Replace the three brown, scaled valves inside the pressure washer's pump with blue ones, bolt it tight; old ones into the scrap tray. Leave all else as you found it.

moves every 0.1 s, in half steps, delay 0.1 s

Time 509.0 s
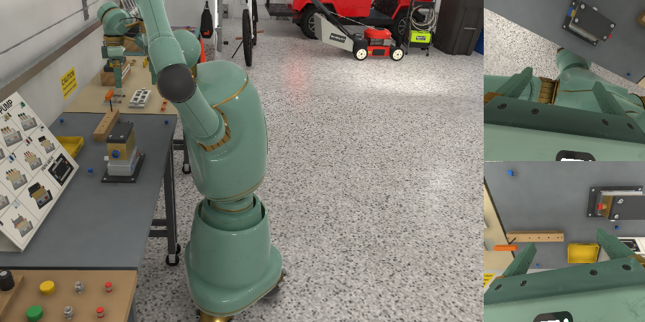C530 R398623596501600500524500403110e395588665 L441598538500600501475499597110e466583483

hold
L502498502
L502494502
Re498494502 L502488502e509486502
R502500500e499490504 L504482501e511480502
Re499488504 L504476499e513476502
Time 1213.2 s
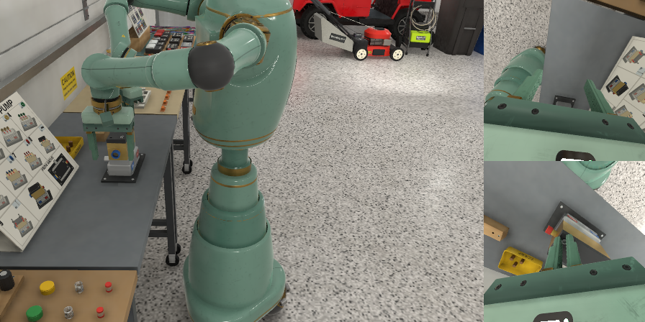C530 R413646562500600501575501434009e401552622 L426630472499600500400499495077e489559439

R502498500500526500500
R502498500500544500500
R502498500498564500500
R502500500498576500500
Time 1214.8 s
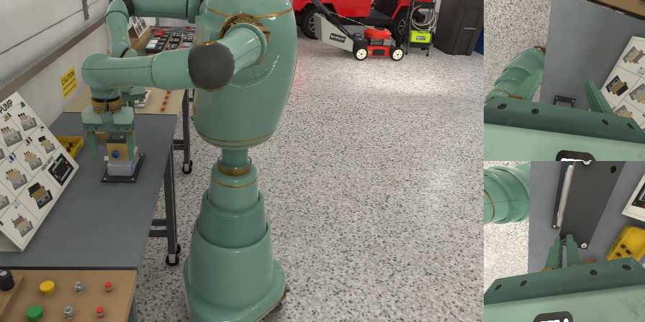C530 R413646562500600499409500460009e400563627 L426630472499600500400499495077e489559439

R502498502500580500500
R502500502500578500500
R502500502500578500500
R502500502500580500500
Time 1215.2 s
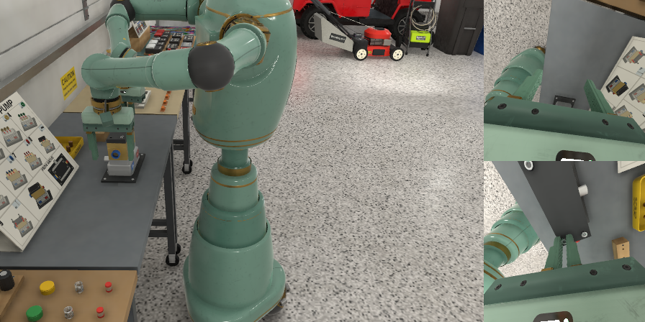C530 R413646562500600500402500519009e399567629 L426630472499600500400499495077e489559439

R502500502500580500500
R502500502500580500500
R502500502500580500500
R502500500500580500500
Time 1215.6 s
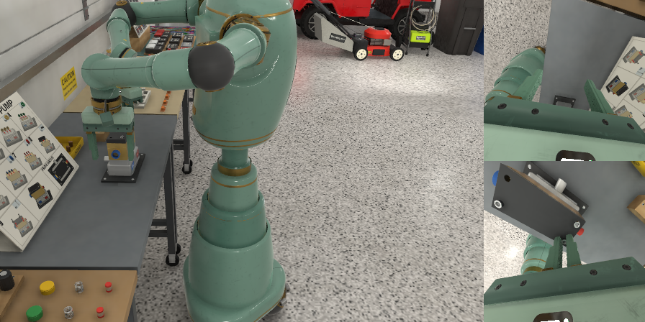C530 R413646562499600500431499572009e400572631 L426630472499600500400499495077e489559439

R502500500500578500500
R502500500500578500500
R502500500500580500500
R502500502498580500500
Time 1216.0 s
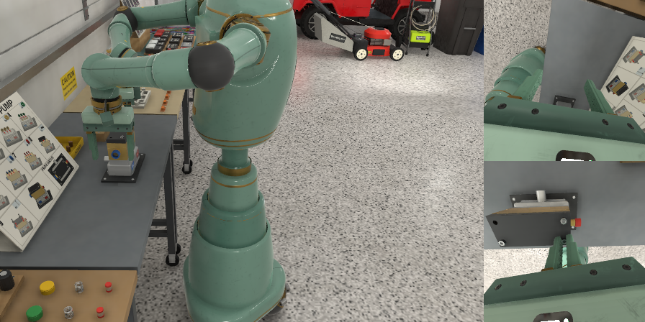C530 R413646562499600501484499599009e400577632 L426630472499600500400499495077e489559439

R502500502498580500500
R502500502500580500500
R502500502500578500500
R502500502500578500500
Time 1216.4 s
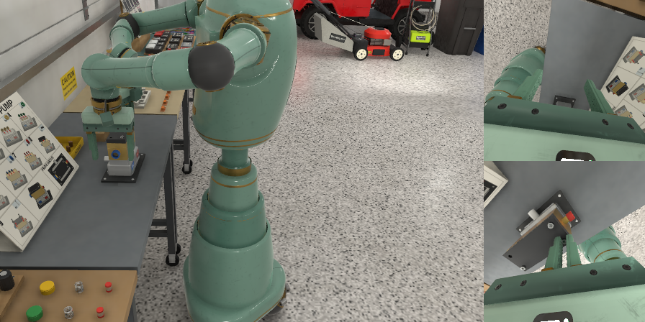C530 R413646562499600501544500590009e401583633 L426630472499600500400499495077e489559439

R502500500500580500500
R502500500500580500500
R502500500500580500500
R502500500500570498500
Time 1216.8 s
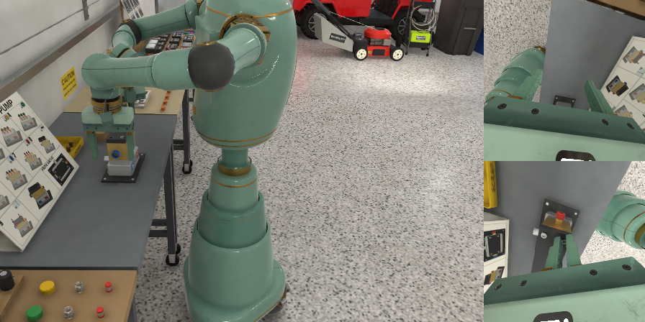C530 R413646562499600501588500548009e403588634 L426630472499600500400499495077e489559439

R502500500498554498500
R502500500498534500500
R502500500500514500500
hold
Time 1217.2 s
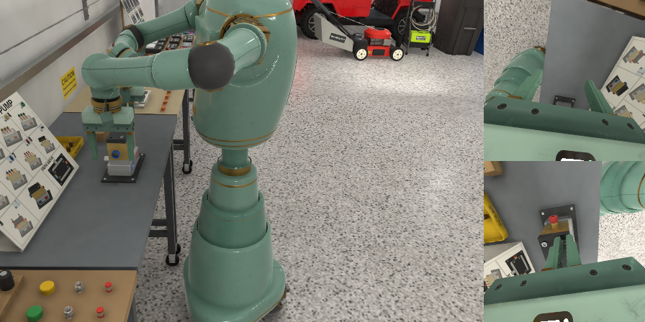C530 R413647562500600501600500508009e404592634 L426630472499600500400499495077e489559439

hold
R502500500500498500509
hold
hold
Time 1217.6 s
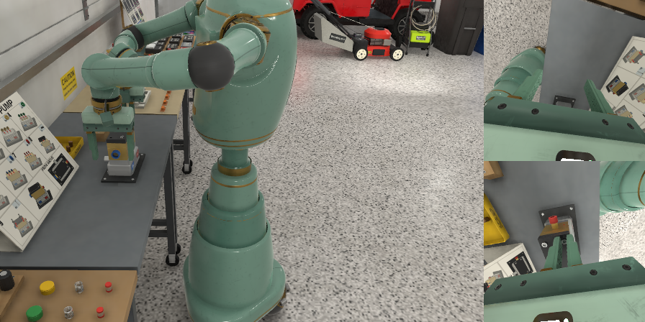C530 R413647562500600501600500507018e404592634 L426630472499600500400499495077e489559439

hold
R500498500500488500500
R500498500500468500500
R500500500500442500500
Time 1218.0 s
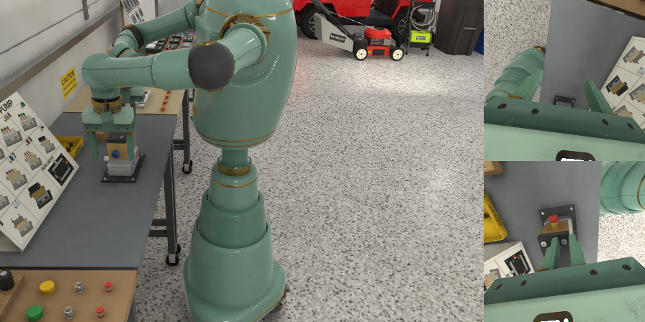C530 R413646562500600501599500514018e404592634 L426630472499600500400499495077e489559439

R500500502500416500500
R500498502500402500500
R500498502500398498500
R502498500500398498500
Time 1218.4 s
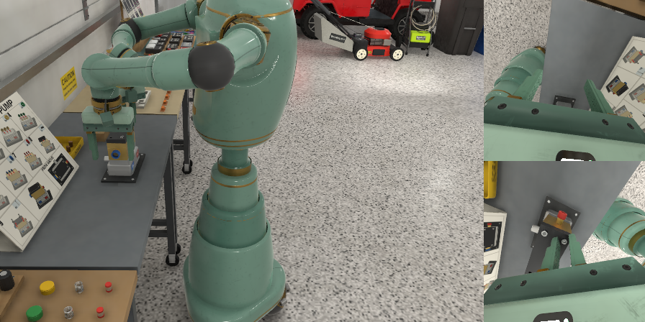C530 R413647562499600501570500571018e402586634 L426630472499600500400499495077e489559439

R502498500500398500500
R502498502500398500500
R500498502500398500500
R500498500500398500500
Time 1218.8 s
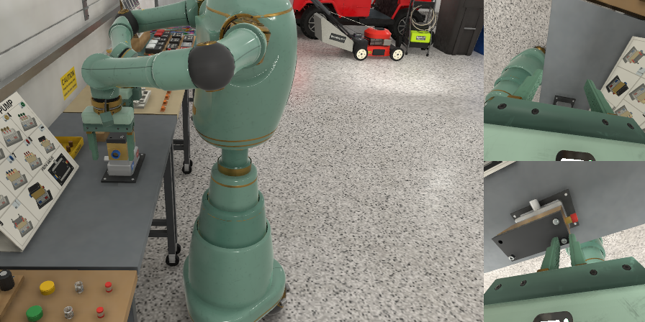C530 R413646562499600500500500600018e401579632 L426630472499600500400499495077e489559439

R500500500500398500500
R500500500500398500500
R500498500500398500500
R500498500500398498500e499478492
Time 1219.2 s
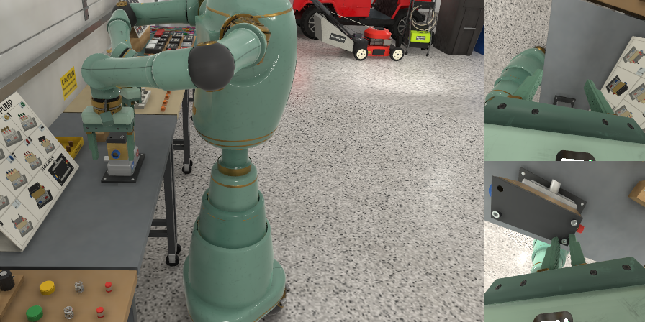C530 R413647562499600500429499571018e400572631 L426630472499600500400499495077e489559439

R500500500500396498500e499480492
R500500500500396500500e500476490
R502498502500398500500e500474490
R502498502500398500500e500474490
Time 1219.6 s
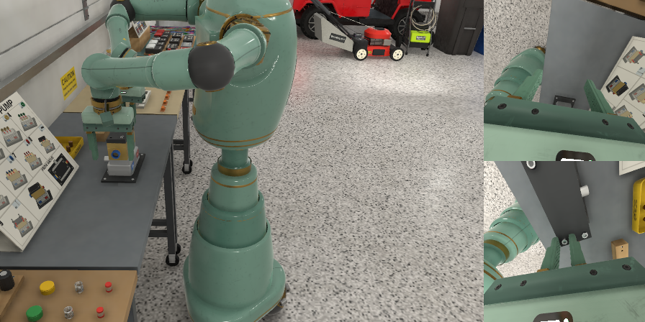C530 R413647562500600500400500499018e399567629 L426630472499600500400499495077e489559439

R502500502500398500500e500478492
R500498500500398500500
R500500500502398500500
R500500500502398500500
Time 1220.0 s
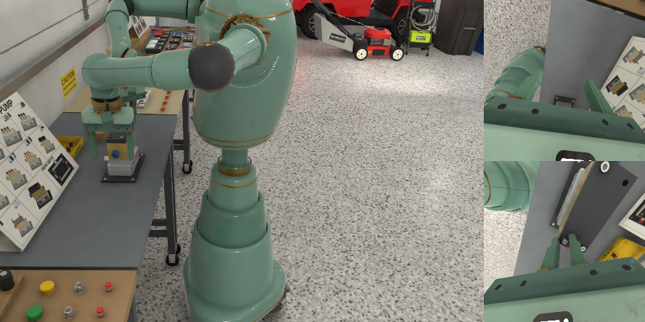C530 R413647562500600500429500429018e400561627 L426630472499600500400499495077e489560439

R500498500500398498500
R500498500500398498500
R500500500500396500500
R500500500500396500500
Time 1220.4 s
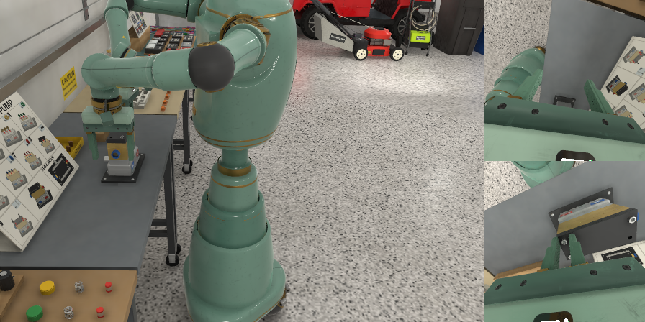C530 R413647562501600500500500400018e400557624 L426630472499600500400499495077e489560439

R502498500502398500500
R500498500502410500500
R500498502500430500500
R500498502500456500500
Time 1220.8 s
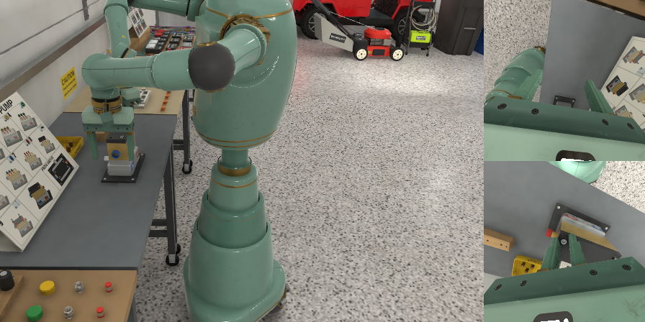C530 R413647562500600501566501425018e401553622 L426630472499600500400499495077e489560439

R500498500500482500500
R502500500
hold
hold
R500498502500500500489
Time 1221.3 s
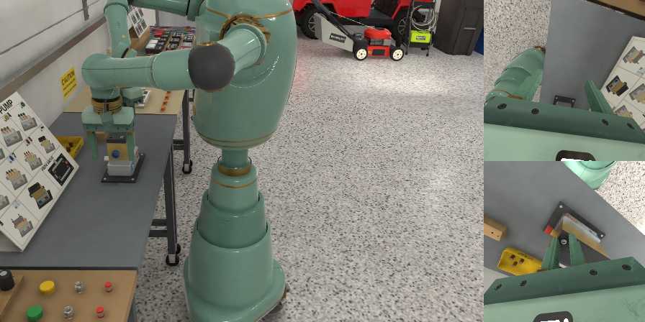C530 R413647562500600501575501434018e401552621 L426630472499600500400499495077e489560439

hold
hold
hold
R500500500500510500500
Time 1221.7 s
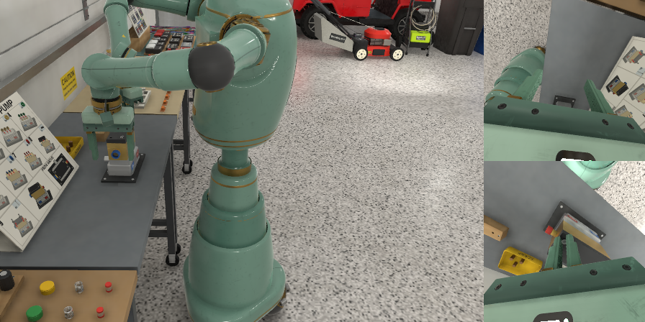C530 R413646562500600501576501434009e401552621 L426630472499600500400499495077e489560439

R500500500500526500500
R500500500500546500500
R500500500500564500500
R500500502500576500500
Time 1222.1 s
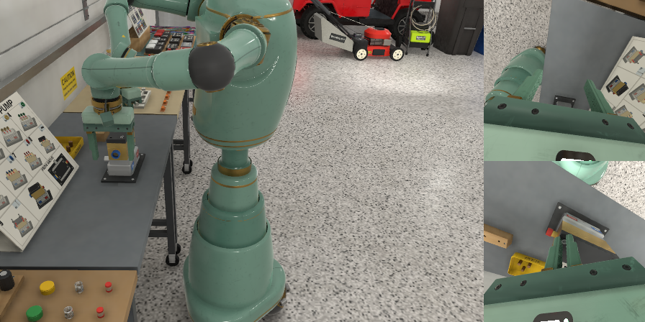C530 R413646562500600501561501421009e401553622 L427630472499600500400499495077e489560439

R500500502498580500500
R500500502498580500500
R500500500500580500500
R500500500500580500500
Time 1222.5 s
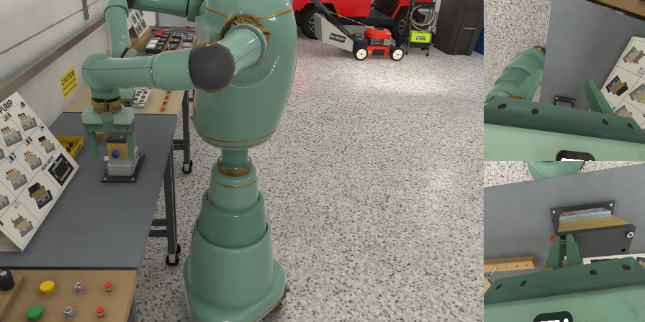C530 R413646562501600500507500400009e400555624 L427630472499600500400499495077e489560439

R500500502500578500500
R500500502500578500500
R500500502500580500500
R500500502500580502500
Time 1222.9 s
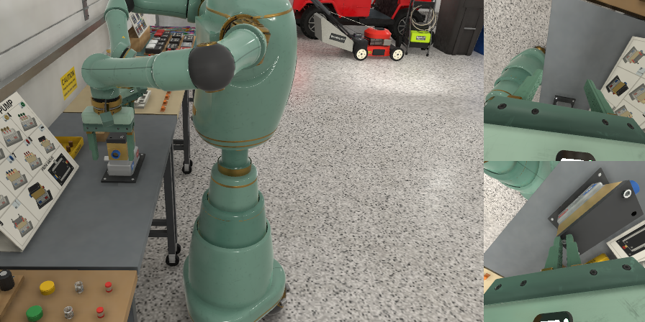C530 R413647562501600500449501414009e400559625 L426630472499600500400499495077e489560439

R500500502500580502500
R502500502500580500500
R502500502500580500500
R502500502500580500500
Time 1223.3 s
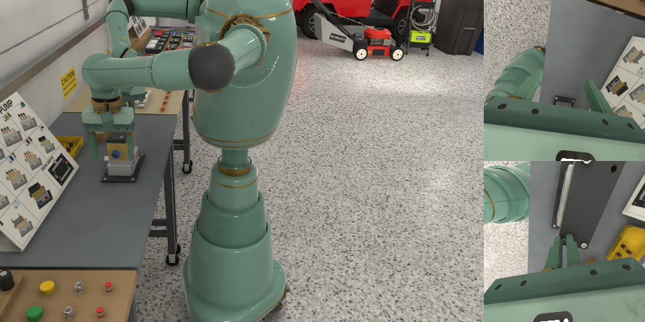C530 R413647562500600500408500460009e399563627 L426630472499600500400499495077e489560439

R502500502500580500500
R502500500498566500500
R502500500500546500500
R502500500500532500500
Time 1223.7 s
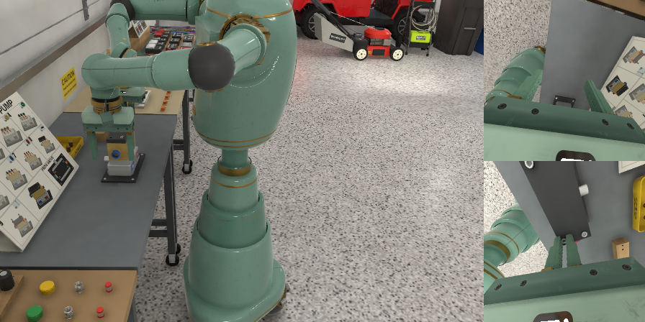C530 R413647562500600499401500516009e399567629 L426630472499600500400499495077e489560439

R500500502500486500500
hold
hold
hold
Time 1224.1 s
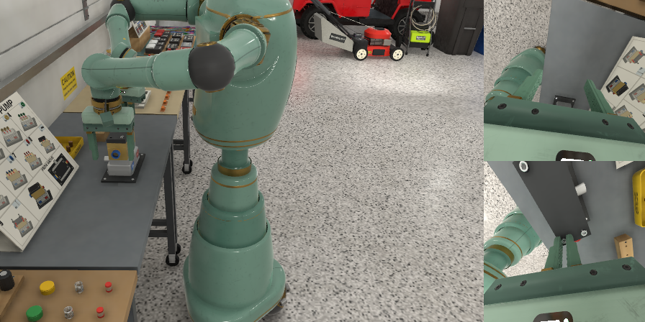C530 R413647562500600499401500517009e399567629 L427630472499600500400499495077e489560439

hold
R502500500500500500512
hold
R500498500
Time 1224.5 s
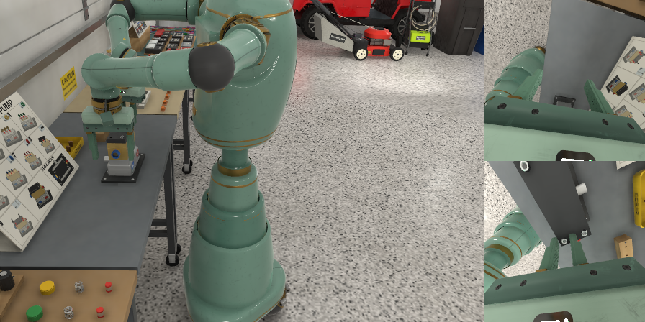C530 R413647562500600499401500517021e399567629 L426630472499600500400499495077e489560439

hold
R500494502
R502484502
R498474509500498500500
R490470520
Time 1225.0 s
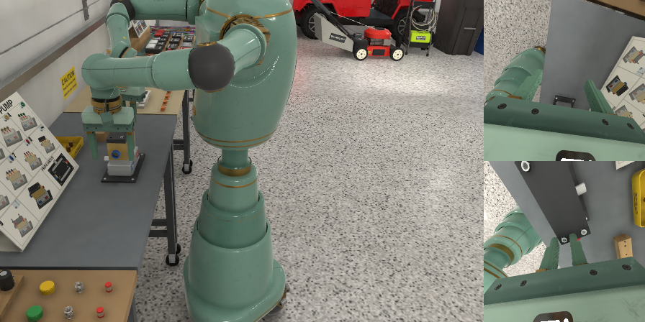C530 R413645563500600499401500517021e399566629 L426630472499600500400499495077e489560439

R478476537500496500500
R470488555500496500500
R465498564500496500500
R464500568500494500500
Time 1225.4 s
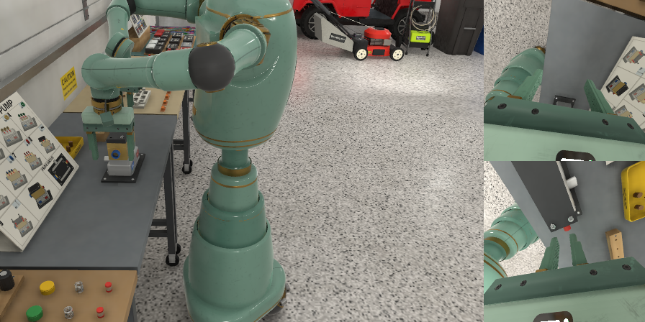C530 R409640570500600499401500514021e400562638 L426630472499600500400499495077e489560439

R464498566500494500500
R463500564500496500500
R463500564502496500500
R465502564502494500500
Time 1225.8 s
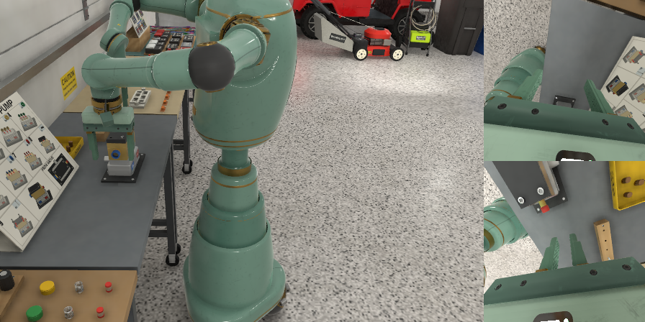C530 R400640585500600499401500510021e402560653 L426630472499600500400499495077e489560439

R465502562500494500500
R463500562500494500500
R461502562
R461508562500496502500
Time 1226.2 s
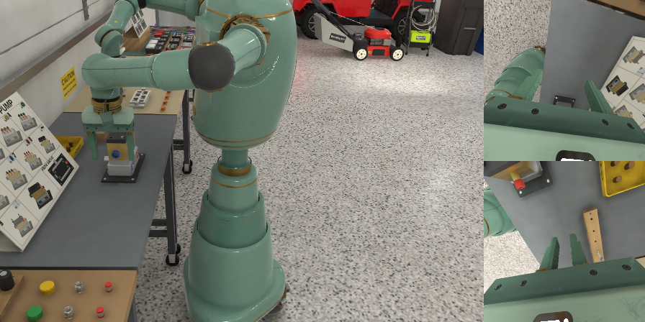C530 R392641599500600499400500506021e406559665 L426630472499600500400499495077e489560439

R463516564500494502500
R466520566502494500500
R465524564502496500500
R464526560500496500500
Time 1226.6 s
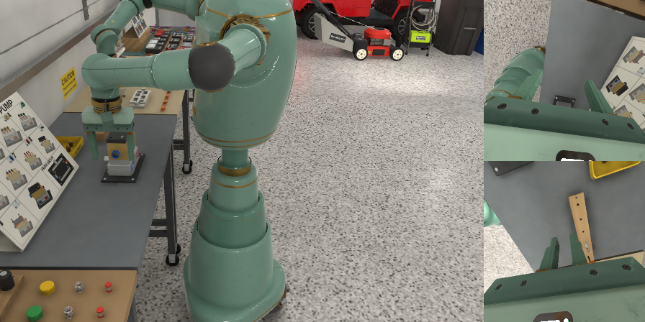C530 R384644613500600499400500502021e411560674 L426630472499600500400499495077e489560439

R464524558500496500500
R464524560500494500500
R468528555
R472532548500496502500
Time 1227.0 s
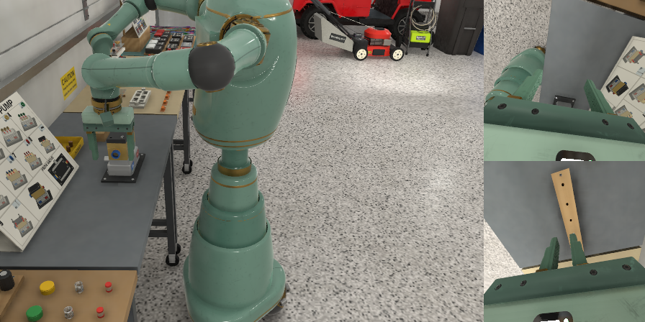C530 R376650626501600499400501498021e414563679 L426630472499600500400499495077e489560439

R482532534
R493526516
R499518504
R502508500
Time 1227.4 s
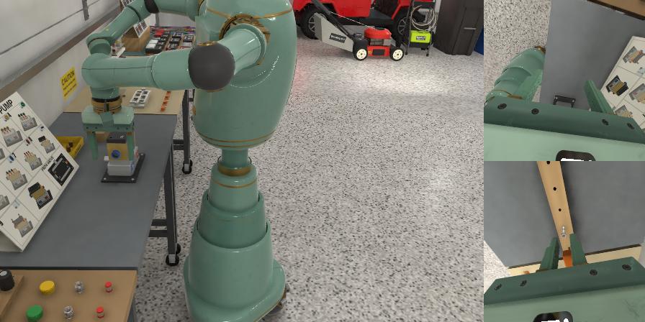C530 R372657633500600499400500496021e415566680 L426630472499600500400499495077e489560439

hold
hold
hold
R500502500
R500506500
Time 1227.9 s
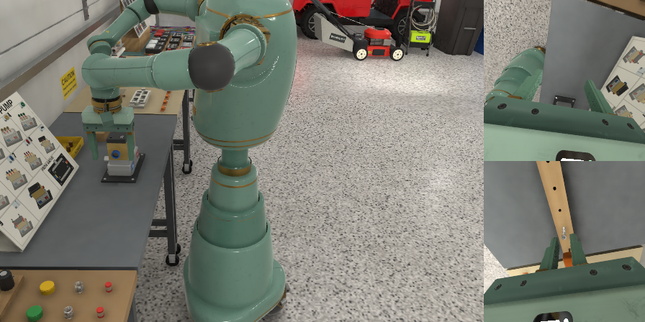C530 R372658633500600499400500496021e415567680 L426630472499600500400499495077e489560439

R502508500
R502510500
R502510500
R502510502
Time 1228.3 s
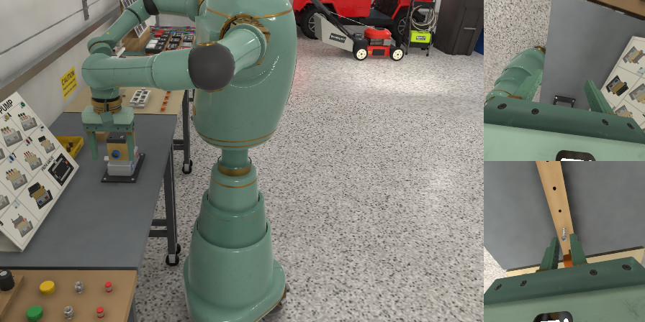C530 R372660633500600499400500496021e415568679 L426630472499600500400499495077e489560439

R502510502500500502500
R502508500
R502506500
hold
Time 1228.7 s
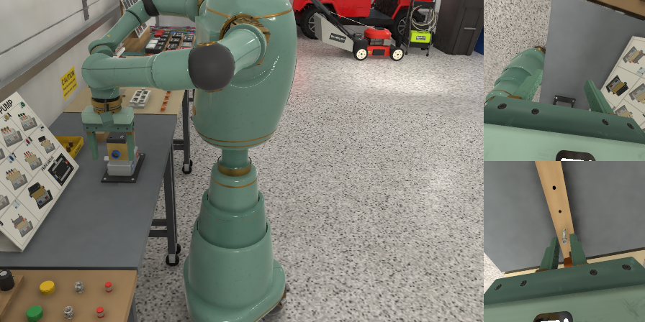C530 R372662633499600499400499496021e415569679 L426630472499600500400499495077e489560439

hold
hold
R500500502
R500500502500500500479
hold
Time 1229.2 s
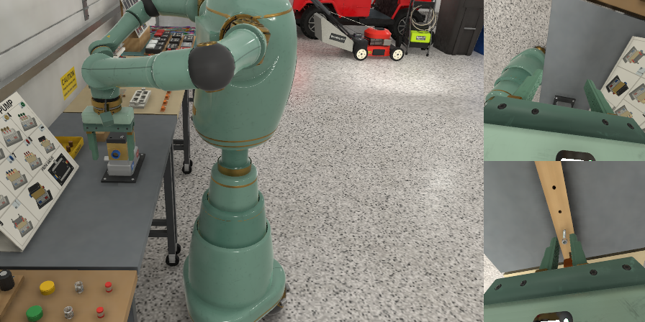C530 R372662634499600499400499496018e415569679 L426630472499600500400499495077e489560439

R500498500
hold
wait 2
R500496500
R502492500
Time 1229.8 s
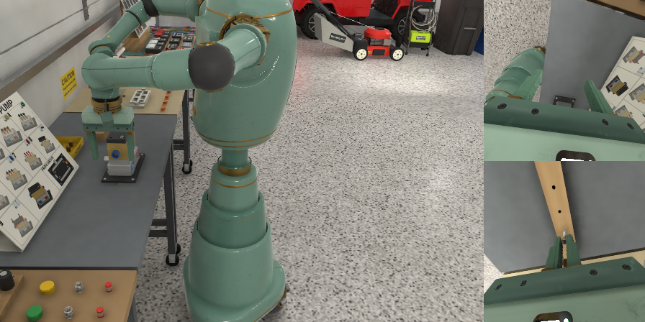C530 R372662634499600499400499496009e415569679 L426630472499600500400499495077e489560439

R502486500
R500480500
R500476500e503482504
R502472502
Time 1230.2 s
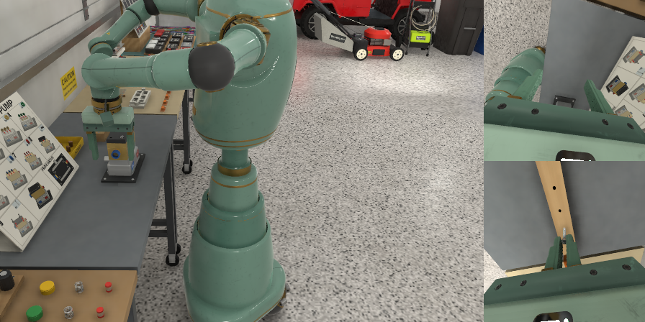C530 R372659634499600499400499496009e415568680 L426630472499600500400499495077e489560439

R500470500
R500472500
R500474502
R500480502
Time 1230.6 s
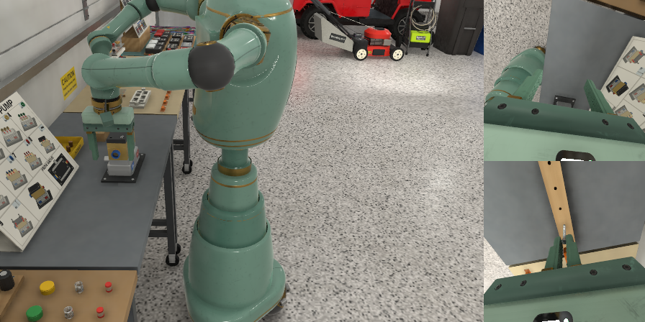C530 R372653634499600499400499496009e416564681 L426630472499600500400499495077e489559439

R502486500
R500490500
hold
R500498500
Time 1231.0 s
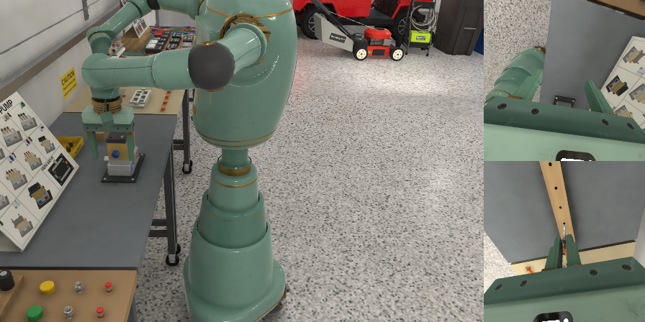C530 R372650634499600499400499496009e417563682 L426630472499600500400499495077e489559439

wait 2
R500488500500498500500
R500476500500494500500
R502456500500488500500
R505442495500482500500
